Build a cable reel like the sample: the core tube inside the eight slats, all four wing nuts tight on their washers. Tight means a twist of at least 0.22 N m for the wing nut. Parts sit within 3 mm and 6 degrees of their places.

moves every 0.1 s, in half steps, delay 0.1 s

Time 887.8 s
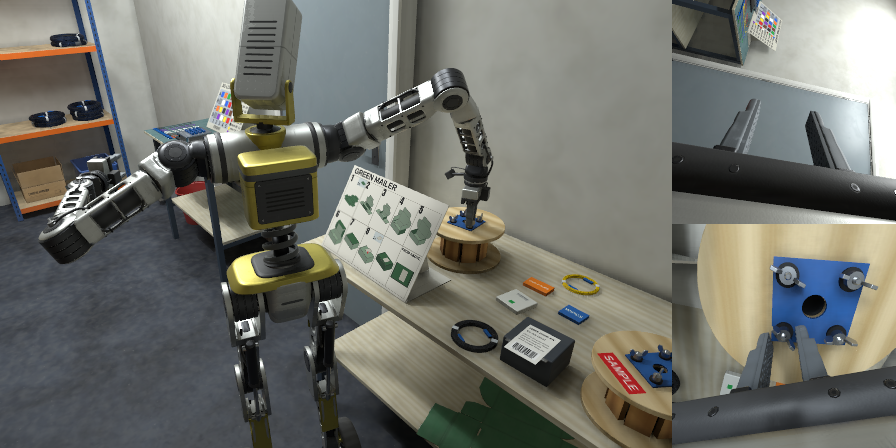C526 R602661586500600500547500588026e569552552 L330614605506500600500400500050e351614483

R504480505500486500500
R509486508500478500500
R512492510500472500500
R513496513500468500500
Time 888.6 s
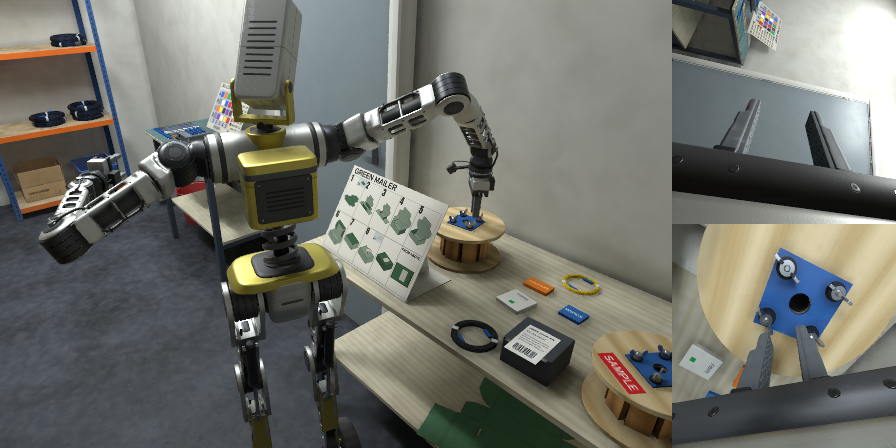C526 R606656591500600500511500599026e570554550 L330614605506500600500400500050e351614483

R513502513500466500500
R515504514500464500500
R515504514500466500500
R513504513500466500500
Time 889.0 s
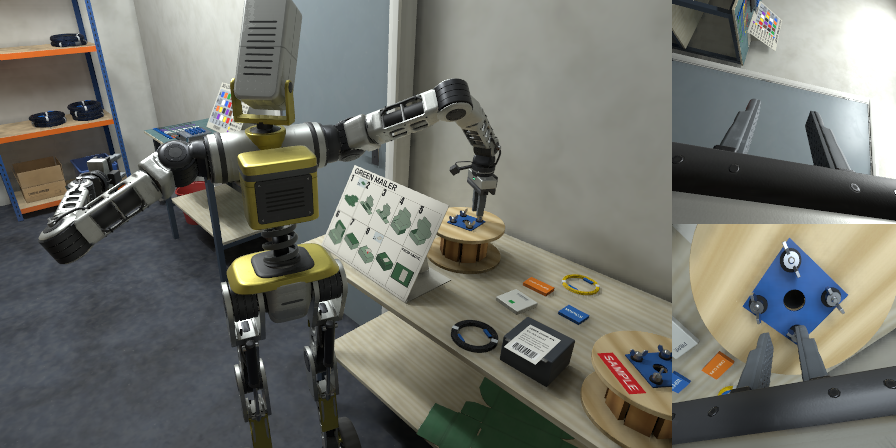C526 R609656594500600500485500599026e571557550 L330614605506500600500400500050e351614483

R513504513500466500500
R512506510500470500500
R511510509500476500500
R508516505500484500500
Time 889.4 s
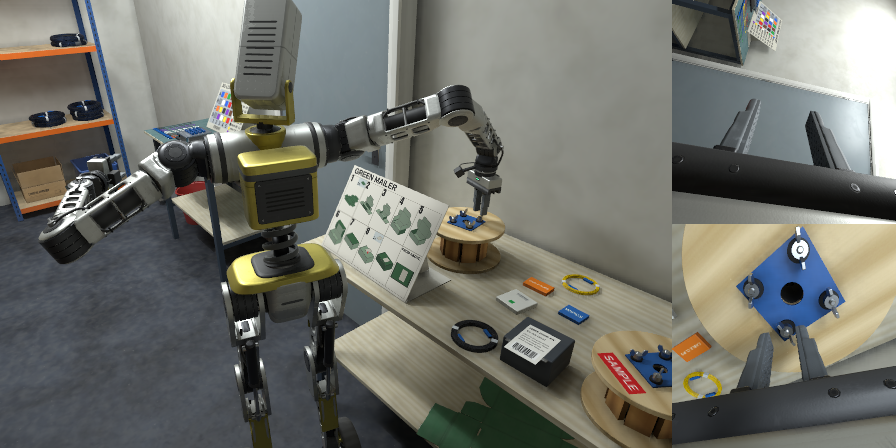C526 R612657596500600500462500593026e573561551 L330614605506500600500400500050e351614483

R505520503500490500500
R502522501
R499522502
R499518502
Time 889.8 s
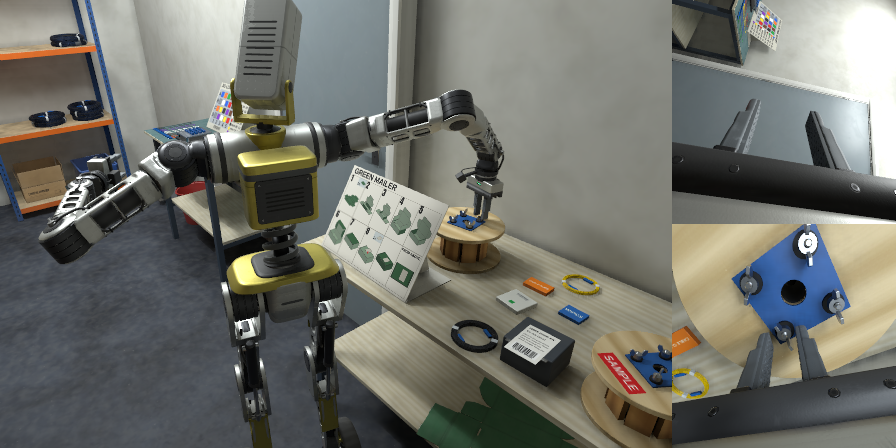C526 R613662597499600500456500590026e575564552 L330614605506500600500400500050e351614483

R500512500
hold
hold
hold
R500500500500500500474
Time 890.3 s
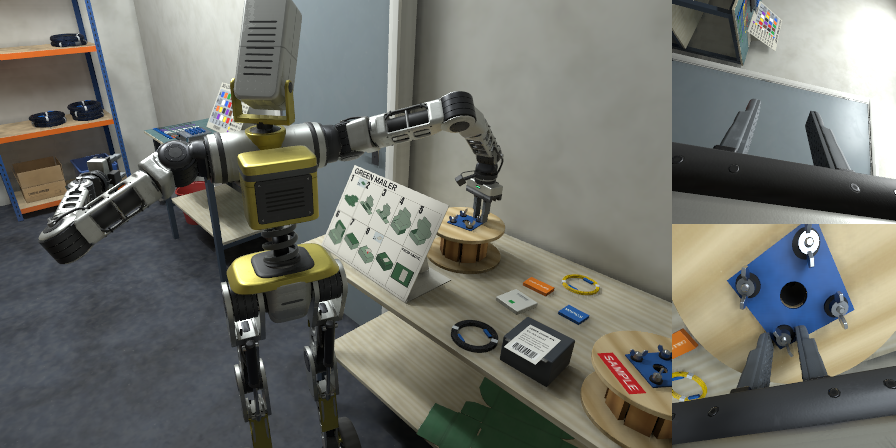C526 R613664597500600500457500590026e575566553 L330614605506500600500400500050e351614483

hold
hold
hold
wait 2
R500500500500524500500
